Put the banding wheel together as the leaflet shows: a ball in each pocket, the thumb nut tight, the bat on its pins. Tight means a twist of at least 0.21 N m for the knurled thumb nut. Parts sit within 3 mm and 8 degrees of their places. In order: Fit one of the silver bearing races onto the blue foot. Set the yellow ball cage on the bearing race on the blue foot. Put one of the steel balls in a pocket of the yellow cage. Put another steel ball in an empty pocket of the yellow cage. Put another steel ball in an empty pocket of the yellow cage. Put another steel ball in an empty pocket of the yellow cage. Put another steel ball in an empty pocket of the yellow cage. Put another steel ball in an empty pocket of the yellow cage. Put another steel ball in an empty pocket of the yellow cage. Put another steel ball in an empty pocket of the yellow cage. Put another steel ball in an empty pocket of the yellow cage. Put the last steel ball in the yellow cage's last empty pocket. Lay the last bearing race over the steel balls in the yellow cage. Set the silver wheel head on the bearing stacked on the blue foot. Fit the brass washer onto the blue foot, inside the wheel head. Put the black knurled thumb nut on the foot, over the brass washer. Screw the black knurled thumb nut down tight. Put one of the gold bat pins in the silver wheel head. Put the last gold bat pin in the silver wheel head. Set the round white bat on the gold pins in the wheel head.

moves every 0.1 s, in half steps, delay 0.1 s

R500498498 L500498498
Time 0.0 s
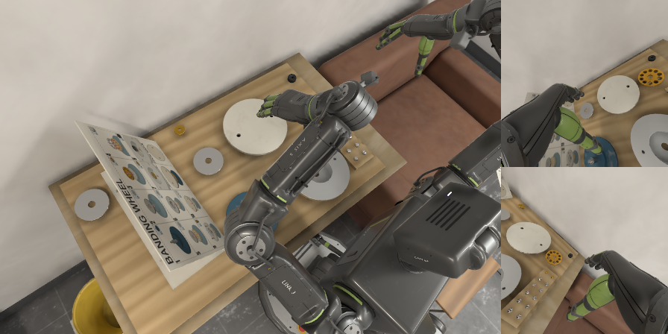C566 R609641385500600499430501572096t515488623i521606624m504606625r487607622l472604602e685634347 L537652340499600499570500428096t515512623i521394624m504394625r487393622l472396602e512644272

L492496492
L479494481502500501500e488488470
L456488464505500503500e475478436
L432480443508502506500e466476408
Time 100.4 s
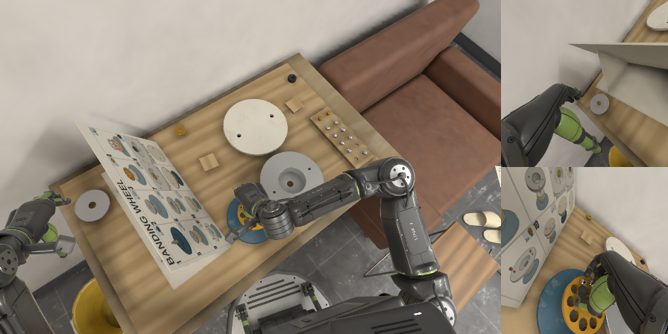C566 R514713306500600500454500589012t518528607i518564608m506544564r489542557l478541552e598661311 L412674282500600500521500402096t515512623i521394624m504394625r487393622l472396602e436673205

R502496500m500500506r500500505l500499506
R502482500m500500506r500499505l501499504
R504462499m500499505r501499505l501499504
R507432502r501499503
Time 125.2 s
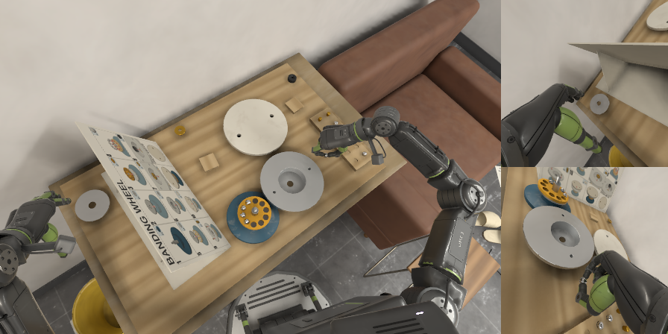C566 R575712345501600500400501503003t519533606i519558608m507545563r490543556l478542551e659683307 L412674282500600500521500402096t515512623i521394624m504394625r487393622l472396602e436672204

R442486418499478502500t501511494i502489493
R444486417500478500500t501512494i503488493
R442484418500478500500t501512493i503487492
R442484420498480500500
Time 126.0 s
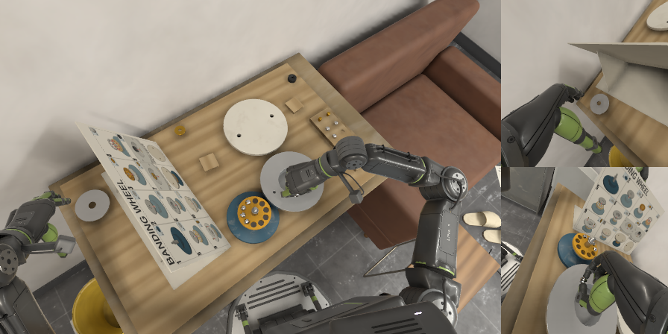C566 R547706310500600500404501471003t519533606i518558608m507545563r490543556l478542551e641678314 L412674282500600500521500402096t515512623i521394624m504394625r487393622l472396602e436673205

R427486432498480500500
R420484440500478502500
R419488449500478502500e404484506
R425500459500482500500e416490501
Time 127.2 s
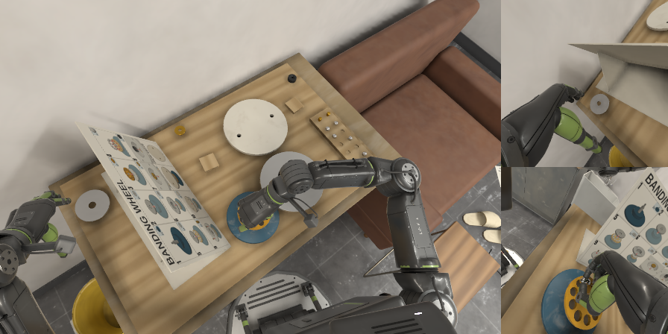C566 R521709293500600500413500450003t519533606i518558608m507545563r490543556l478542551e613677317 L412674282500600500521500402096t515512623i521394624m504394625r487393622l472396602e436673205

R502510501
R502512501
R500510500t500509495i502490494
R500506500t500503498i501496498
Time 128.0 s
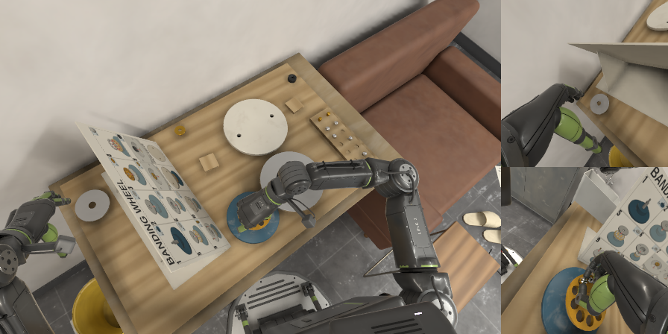C566 R520713294500600500413500450010t519528606i518562608m507545563r490543556l478542551e613679317 L412674282500600500521500402096t515512623i521394624m504394625r487393622l472396602e436673205

Rt499499500i499504500m500498507r500499503l500499503
Rm500498507r500498506l501498506
R504496499m499500506r500499504l501499504
R504482499m499501504l500500503
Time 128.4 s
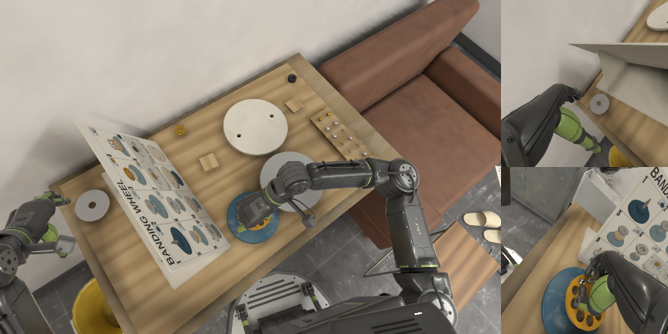C566 R520712294500600500413500450011t518528606i517565608m507542571r490541562l479539557e613678317 L412674282500600500521500402096t515512623i521394624m504394625r487393622l472396602e436673205

R506468499m500501503r500500502l500500502
R525458502500506500500r500500502
R552458509500512500500r500500502
R587476523500522500500r500500502l501500501
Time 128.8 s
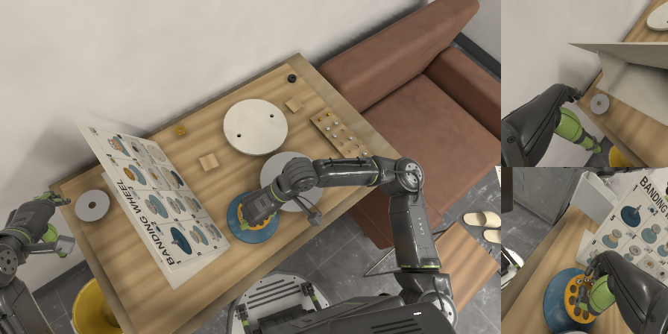C566 R526704295500600500411500454011t518529606i517565608m507543574r490541564l478539559e618675317 L412674282500600500521500402096t515512623i521394624m504394625r487393622l472396602e436673205

R611502537498530500500e617502490
R618512548498532500500e629506479
R613512553500532500500
R609512561500532498500
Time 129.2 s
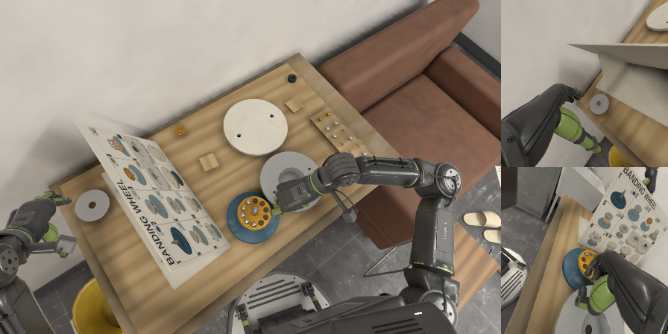C566 R550706305499600500403499477011t518529606i517565608m507543574r490541565l479539560e646677313 L412674283500600500521500402096t515512623i521394624m504394625r487393622l472396602e436673205

R604514568500532498500
R602514575500532500500
R599512578500532500500e578508451
R597512578500534498500e568504451
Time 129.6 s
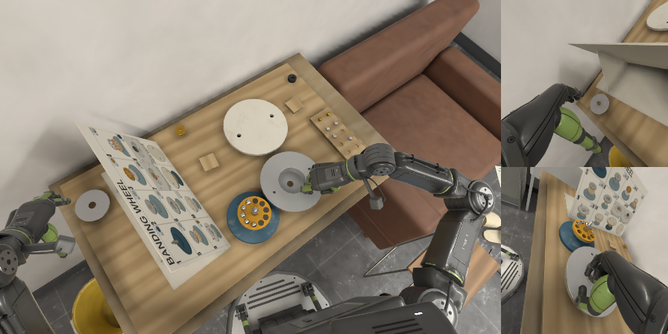C566 R573710321499600499400499501011t518529606i517565608m507543574r490541565l479539560e666681302 L412674282500600500521500402096t515512623i521394624m504394625r487393622l472396602e436673205

R597512578501534498500
R597514580501532498500
R597512580500532500500
R597512578500532500500
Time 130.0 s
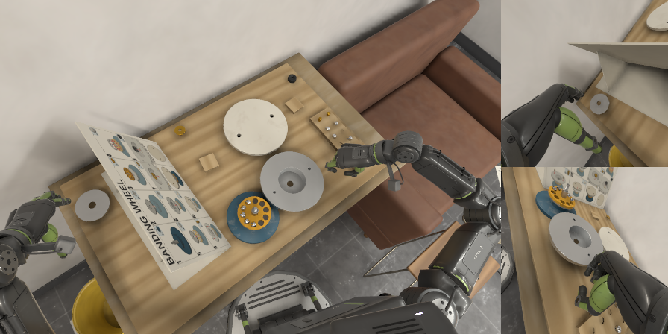C566 R594713339500600499404500527011t518529606i517565608m507543574r490541565l479539560e677683293 L412674282500600500521500402096t515512623i521394624m504394625r487393622l472396602e436673205

R596512576502532500500
R589512572502530500500
R579512564500526498500
R555512546500518498500
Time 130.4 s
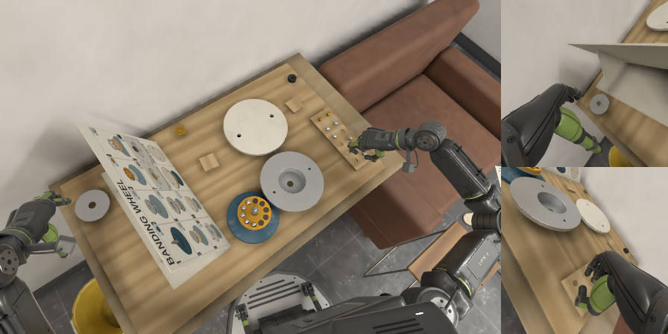C566 R615716356500600499413500549011t518529606i517565608m507543574r490541565l479539560e681685289 L412674282500600500521500402096t515512623i521394624m504394625r487393622l472396602e436673205

R531512523502510500500
R513508509
hold
hold
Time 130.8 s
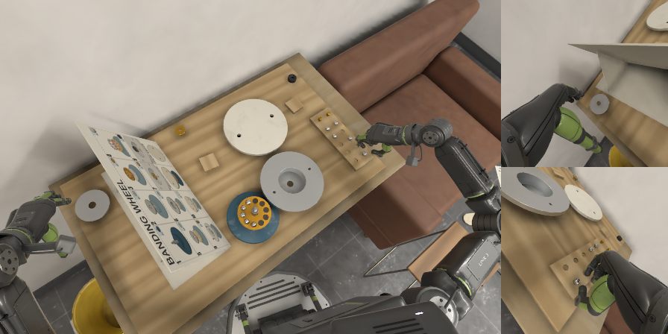C566 R617718358500600500414500552011t518529606i517565608m507543574r490541565l479539560e681686288 L412674282500600500521500402096t515512623i521394624m504394625r487393622l472396602e436673205

hold
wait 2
R500498498
hold
hold
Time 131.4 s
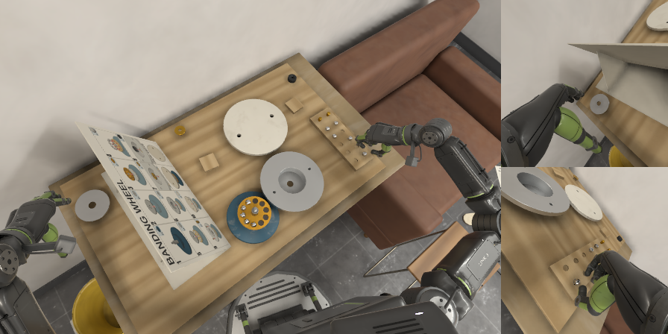C566 R617718358500600500414500551011t518529606i517565608m507543574r490541565l479539560e681686288 L412674282500600500521500402096t515512623i521394624m504394625r487393622l472396602e436673205

R500498500
hold
hold
R499506496e500494498
R496512493
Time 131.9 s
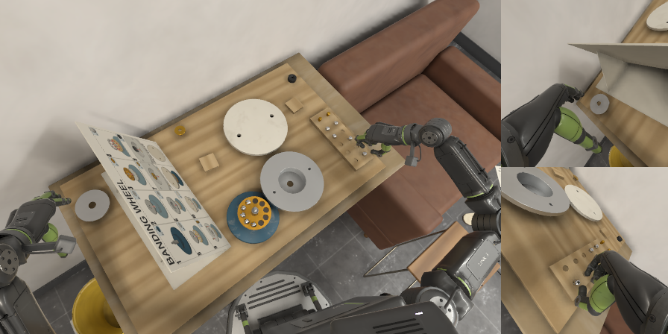C566 R617718358500600500414500551011t518529606i517565608m507543574r490541565l479539560e681685288 L412674282500600500521500402096t515512623i521394624m504394625r487393622l472396602e436673205

R496516493
R497520495
R499516496
R501510498
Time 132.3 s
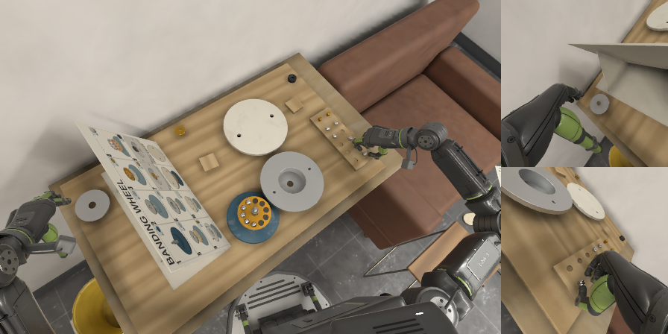C566 R616722357500600500414500551011t518529606i517565608m507543574r490541565l479539560e682686288 L412674282500600500521500402096t515512623i521394624m504394625r487393622l472396602e436673205

R502504500
hold
hold
Rt500505500i501495500
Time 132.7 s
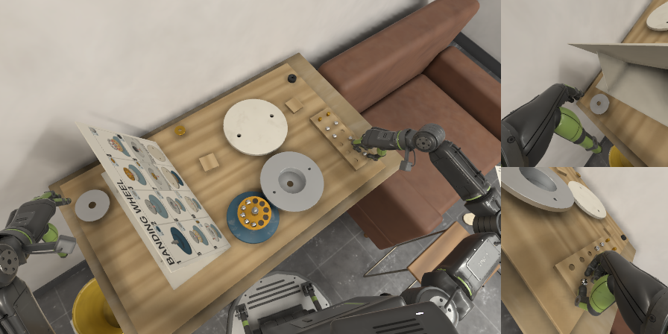C566 R616723357500600500414500551011t518529606i517565608m507543574r490541565l479539560e682686287 L412674282500600500521500402096t515512623i521394624m504394625r487393622l472396602e436673205

hold
Ri501495500
Rt500498500i501495500
Rt500497500i501495500
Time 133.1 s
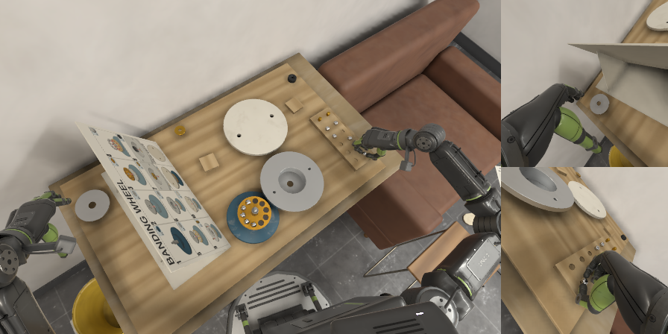C566 R616723357500600500414500551005t518531607i519559608m507543574r490541565l479539560e682686287 L412674282500600500521500402096t515512623i521394624m504394625r487393622l472396602e436673205

Rt500500499i500498499
Rt500507497i500495496m500500498r500500499l500500498
Rt501510496i501493495m500500497r500500497
Rt501506497i501494496m500500497l501500497
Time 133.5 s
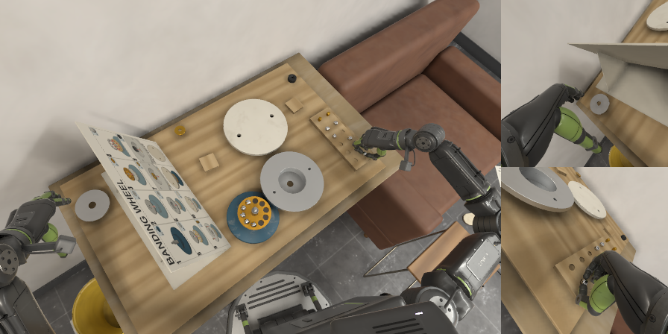C566 R616723357500600500414500551004t518532606i518558608m507544572r490541564l479539558e682686287 L412674282500600500521500402096t515512623i521394624m504394625r487393622l472396602e436673205

Rt500505498i501493497m500500497r500500497
Rm500500497r500500497l501501497
Rm500500497
R500494498m500500497r500500497l500500498
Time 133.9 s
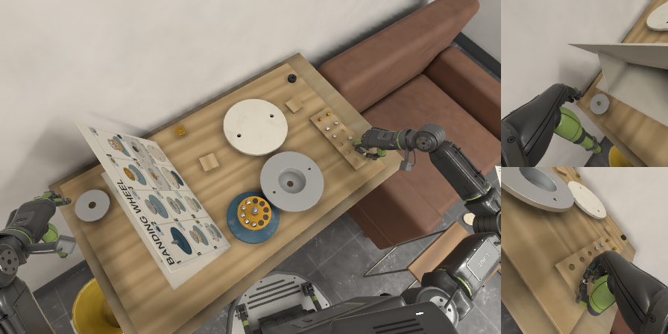C566 R616723357500600500414500551003t518533607i518558608m507544568r490541561l479540555e682686287 L412674282500600500521500402096t515512623i521394624m504394625r487393622l472396602e436673205

R500482498m500500497l500500498
R492470494500502500500m500500497r500501497l500500498
R467468476500512500500
R439472456500522500500m500501498l500501498
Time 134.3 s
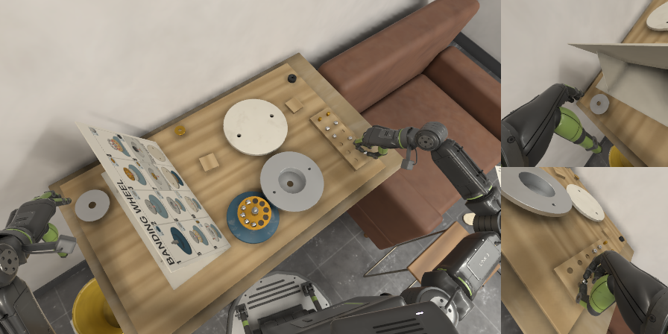C566 R613718355500600500416500555003t518533607i518558608m507544565r490541558l479540553e682685288 L412674283500600500521500402096t515512623i521394624m504394625r487393622l472396602e436673205

R424476445500528500500t500505497r499501499
R419480440500530502500t500507496i502491495
R419484440500530502500t500508495i502490494m500501499r500501499l500501499e474484527
R419484440498532500500t500509495i502489494r500501499e466474536
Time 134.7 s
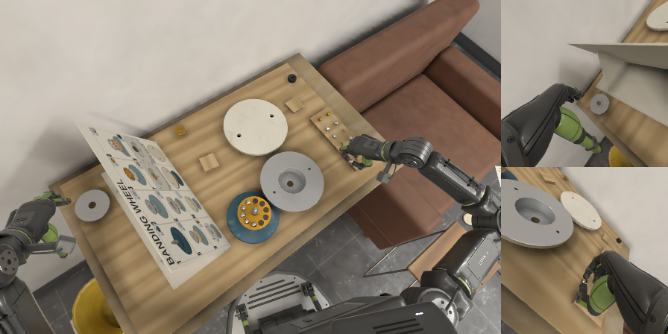C566 R595714342500600500430500572004t518533607i518558608m507545563r490542556l478541551e678682292 L412674282500600500521500402096t515512623i521394624m504394625r487393622l472396602e436673205

R417484441498532500500t500511494i502488492e448474548
R417484441500532502500t500512493i503486491e435476554
R419484442499530502500e423470555
R419484440498530500500i503486492
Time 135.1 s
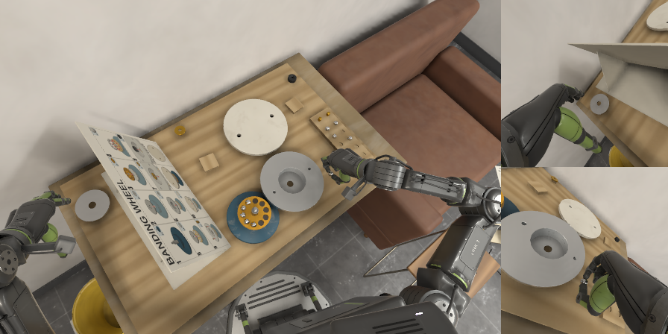C566 R577711329500600500449500586004t518533607i518558608m507545563r490543556l478542550e665676303 L412674282500600500521500402096t515512623i521394624m504394625r487393622l472396602e436673205

R419484440498532500500
R419486440500532502500
R418484439500532502500
R418484439498532500500e367448520
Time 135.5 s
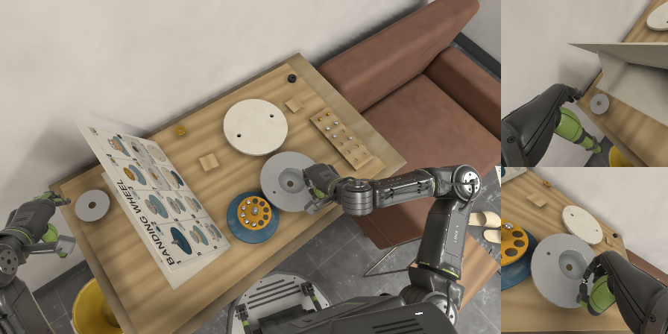C566 R558708317500600500471500596004t518533607i518558609m507545563r490543556l478542550e639668313 L412674282500600500521500402096t515512623i521394624m504394625r487393622l472396602e436673205

R418484439498530500500e371426496
R418484439498530500500e375408472
R420484440498530500500e379408455
R423486441500530500500e383422446
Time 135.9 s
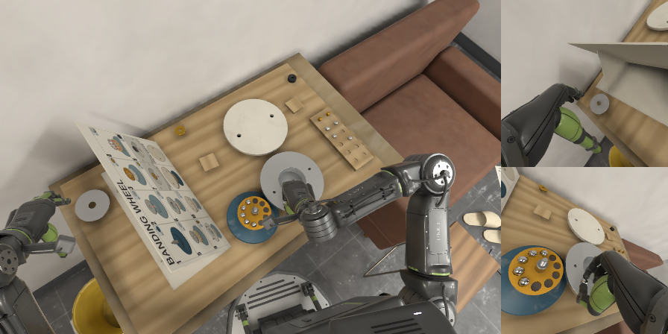C566 R539705304501600499495501600004t518533607i518558609m507545563r490543556l478542550e611650309 L412674282500600500521500402096t515512623i521394624m504394625r487393622l472396602e436673205

R433498447500526502500e397448446
R446512458500520502500e418480461
R469524477
R492528494498504500500
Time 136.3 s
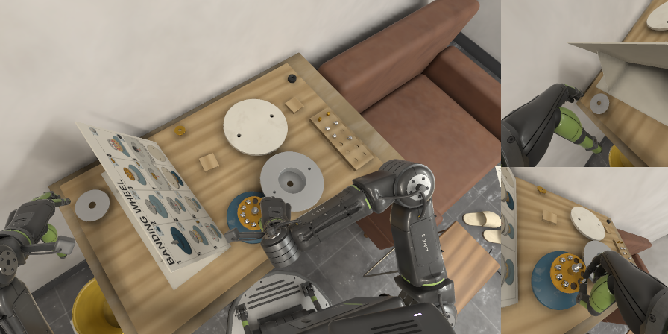C566 R527707295501600500510500600004t518533607i518558609m507545563r490543556l478542550e593644300 L412674282500600500521500402096t515512623i521394624m504394625r487393622l472396602e436673205

R504518499t500510494i502488492
Rt500506496i502491495
R501498498t500504497i502493496
hold
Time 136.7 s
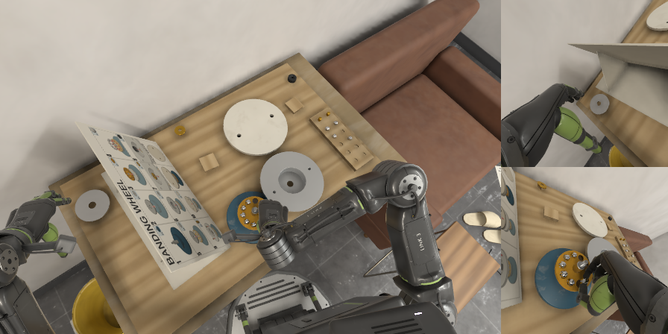C566 R527709295500600499511500599004t518533607i519558609m507545563r490543556l478542550e593645301 L412674283500600500521500402096t515512623i521394624m504394625r487393622l472396602e436672205

Rt499504497
hold
hold
hold
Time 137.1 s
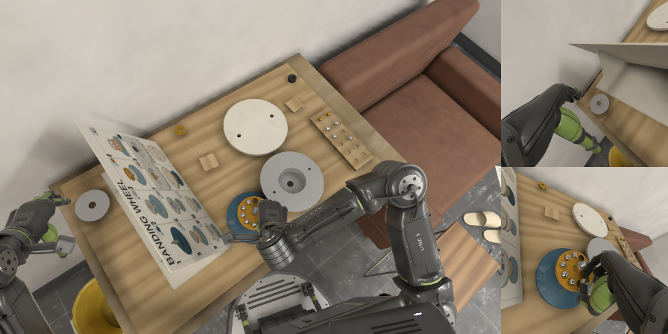C566 R527709295500600499511501599004t517533607i519558609m507545563r490543556l478542550e593645301 L412674282500600500521500402096t515512623i521394624m504394625r487393622l472396602e436673205

R504498499
R504498501
R504498501
hold
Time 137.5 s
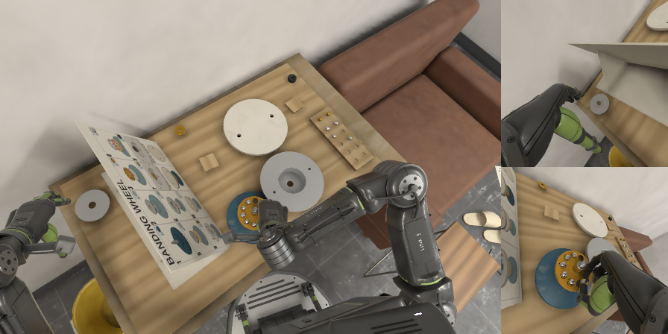C566 R528709295500600499510501599004t517533607i519558609m507545563r490543556l478542550e593645301 L412674282500600500521500402096t515512623i521394624m504394625r487393622l472396602e436673205

hold
R502504500
R500510500
R500514498
R500512500t500503498i500495497
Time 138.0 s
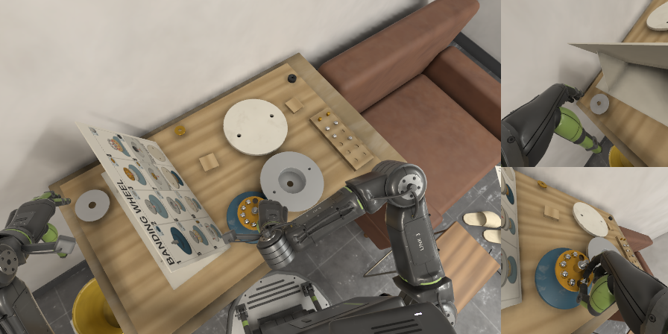C566 R527711295500600499511501599004t517533607i519558609m507545563r490543556l478542550e592646302 L412674282500600500521500402096t515512623i521394624m504394625r487393622l472396602e436673205

R500506500t500501499i500498499
Rt500499500i500501500
Rt500496500i500504500
Rt500494501i500506500
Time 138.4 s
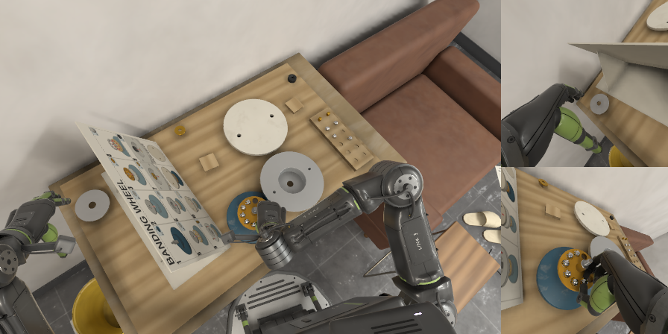C566 R527713295500600499511501599005t517533606i519559608m507545563r490543556l478542550e592647302 L412674282500600500521500402096t515512623i521394624m504394625r487393622l472396602e436673205

Ri499506500m500499505r500498504l500498504
Rt500499500m500498507r500500504l500499504
Rt501501499i499502499m500498507r500498507l500498506
R504496499m500500506
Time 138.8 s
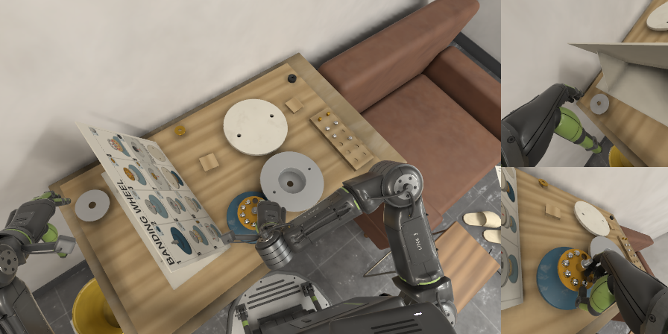C566 R527713295500600499511501599011t517528607i518565608m507543569r490542560l478540555e592647302 L412674282500600500521500402096t515512623i521394624m504394625r487393622l472396602e436673205

R507486502m500500504r500500503l500500503
R516476512500496502500m500500503r500500502l500500502
R543480538502486501500r500500502
R571492566502476500500
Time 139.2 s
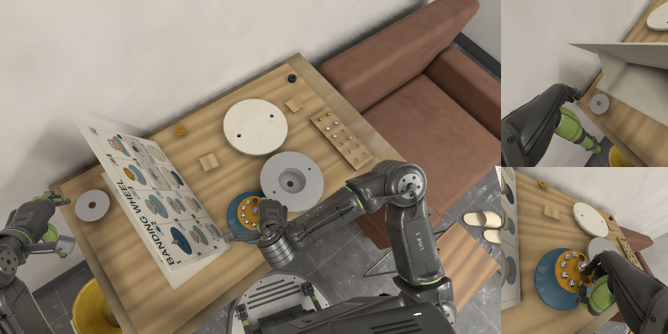C566 R529710298500600500508500600011t518529606i518566607m507543573r490541564l478539558e599646304 L412674282500600500521500402096t515512623i521394624m504394625r487393622l472396602e436673205

R590498584500470500500l501500501e632516532
R596498591500468500500r500499501e646524522
R596498591500468500500e647534510
R596500591500468500500e639542495
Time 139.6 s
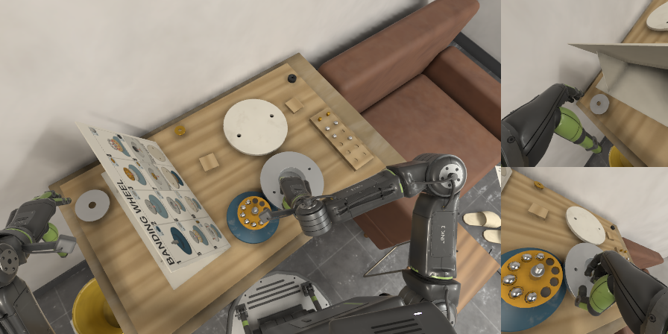C566 R549709316500600500485500599011t518529606i518566607m507543574r490540566l479539559e631651309 L412674283500600500521500402096t515512623i521394624m504394625r487393622l472396602e436673205

R596498591502468500500
R598498590502468500500
R598498590502468500500
R596500591502468500500
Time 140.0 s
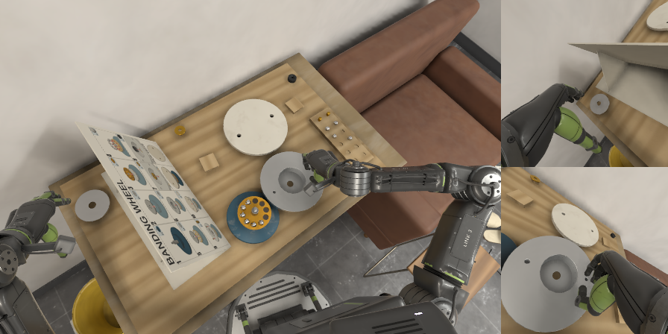C566 R569710336500600499461500592011t518529606i518566607m507543574r490540566l479539559e659663303 L412674282500600500521500402096t515512623i521394624m504394625r487393622l472396602e436673205

R596500591501468498500e568536466
R596500591500466498500e550528471
R598498590500466500500
R592502586502468500500
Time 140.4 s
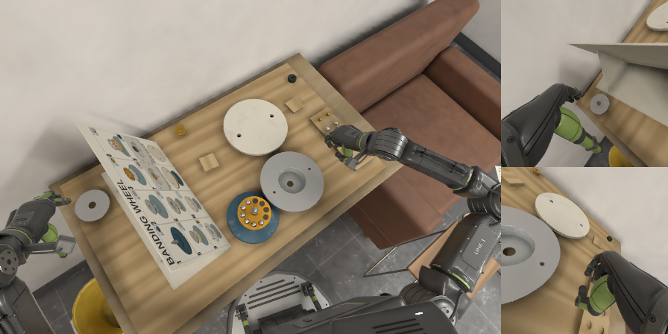C566 R590710357500600499440501580011t518529606i518566607m507543574r490540566l479539559e670670298 L412674282500600500521500402096t515512623i521394624m504394625r487393622l472396602e436673205

R576514571502474500500
R557526551502482500500
R529532525
R510532506
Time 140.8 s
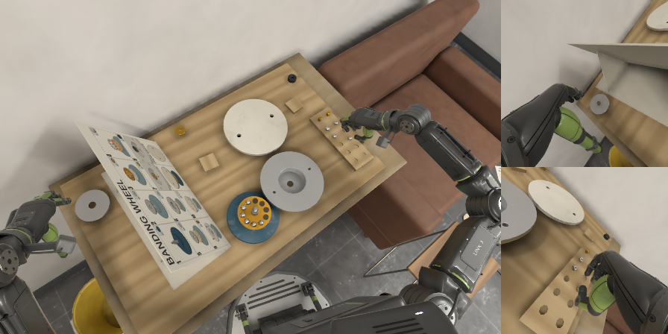C566 R605714371500600499427500569011t518529606i518566607m507543574r490540566l479539559e671675298 L412674283500600500521500402096t515512623i521394624m504394625r487393622l472396602e436673205

R501518498
R500504498
hold
hold
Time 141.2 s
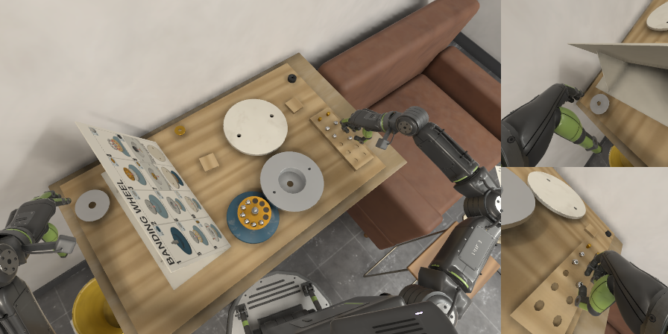C566 R605718371500600500427500568011t518529606i518566607m507543574r490540566l479539559e671676298 L412674283500600500521500402096t515512623i521394624m504394625r487393622l472396602e436673205

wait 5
R504506499
R504514501
R506518500
R507516502
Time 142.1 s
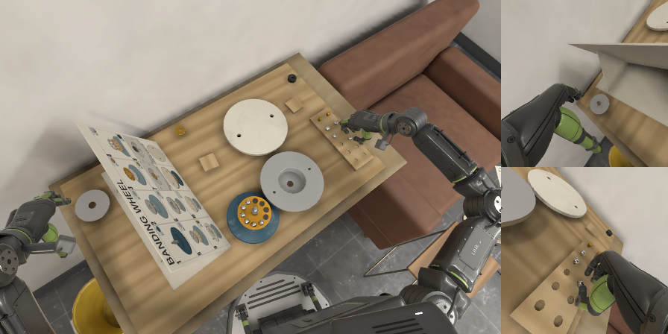C566 R605720371500600500427500568011t518529606i518566607m507543574r490540566l479539559e671677298 L412674283500600500521500402096t515512623i521394624m504394625r487393622l472396602e436673205

R504514501
R502510500e500496500
R501504498
hold
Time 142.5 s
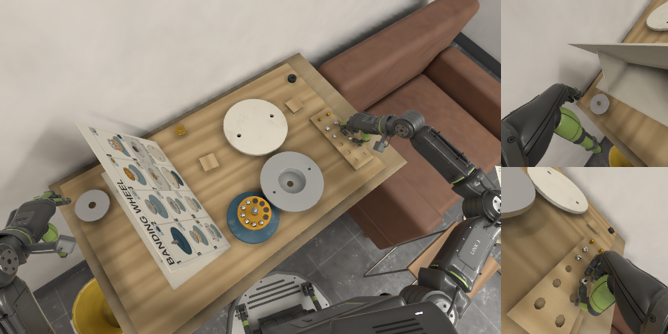C566 R606723372500600500427500568011t518529606i518566607m507543574r490540566l479539559e672677298 L412674283500600500521500402096t515512623i521394624m504394625r487393622l472396602e436672205

hold
Rt500505500i500495500
hold
hold
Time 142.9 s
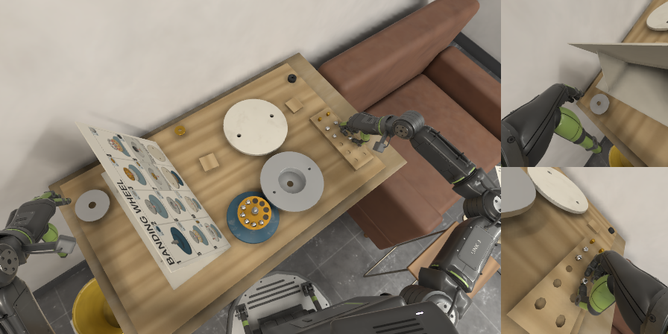C566 R606723372500600500427500568006t518532606i518562608m507543574r490540566l479539559e672677298 L412674283500600500521500402096t515512623i521394624m504394625r487393622l472396602e436673205

Rt500498500i501495500
Rt500497500
Ri500499500
Rt500504498i500497498m500500499r500501499l500500499
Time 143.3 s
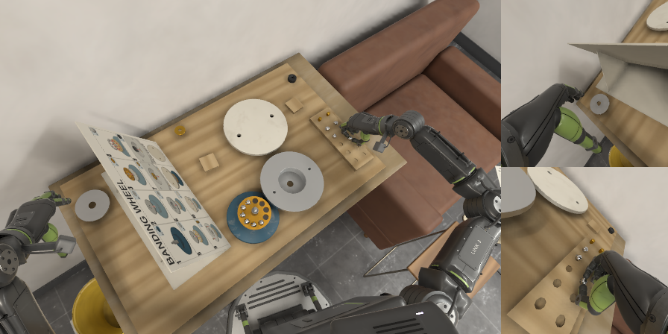C566 R606723372500600500427500568006t518530606i518559608m507543574r490540566l479539559e672677298 L412674283500600500521500402096t515512623i521394624m504394625r487393622l472396602e436673205

Rt501510496i501492495m500500497r500500497l500500497
Rt501513494i502489493
Rt501511495m500500497r500500497l501500497
Rt501513494i502488493m500500497r500500497l501501498
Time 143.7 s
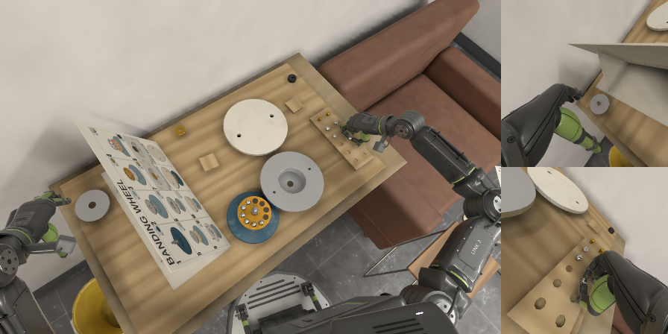C566 R606723372500600500427500568003t518533606i518558607m507543571r490540563l479539556e672677298 L412674283500600500521500402096t515512623i521394624m504394625r487393622l472396602e436673205

Rm500500497r500500497l501501498
Rt501509496i502491496m500500497r500500497l500500498
Rt500505497i501494497m500500497r500500497l500500498
R502496500m500500497l500500498
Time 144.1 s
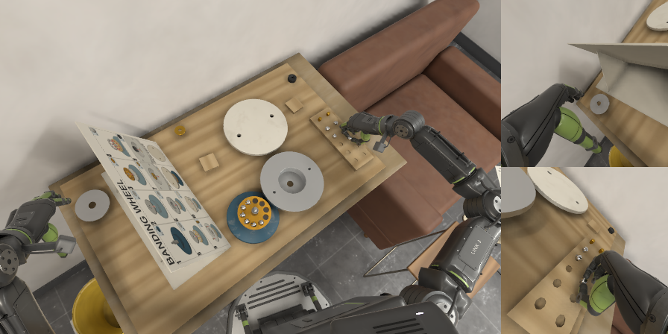C566 R606723372500600500427500568003t518533606i518559608m507543567r490540559l479540553e672677298 L412674283500600500521500402096t515512623i521394624m504394625r487393622l472396602e436673205

R502494500m500500497r500501498l500501498
R500492498m500501498
hold
Rm500501499r500501499l500501499
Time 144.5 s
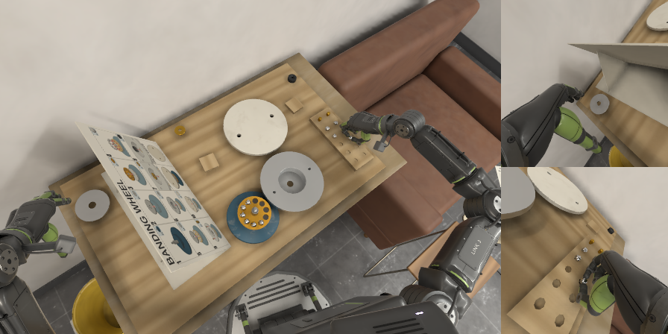C566 R606722372500600500427500569004t518533606i518559608m507545563r490541557l478542551e672677298 L412674283500600500521500402096t515512623i521394624m504394625r487393622l472396602e436673205

hold
R502498500
R502494500r499501499e498508500 Le500506508
R502480500
R499464494
R482448480
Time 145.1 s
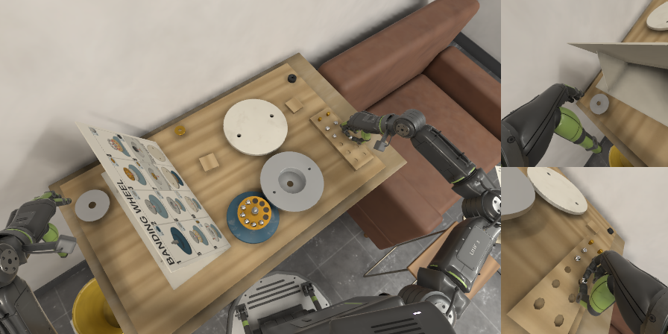C566 R606718372500600500427500569004t518533606i518559608m507545563r490542556l478542551e671677298 L412674283500600500521500402096t515512623i521394624m504394625r487393622l472396602e436673205

R466450463500502500500
R445464446500506500500
R431484431500508500500t500506497i501493497r500501500e496480499
R425494424500510500500e490478502
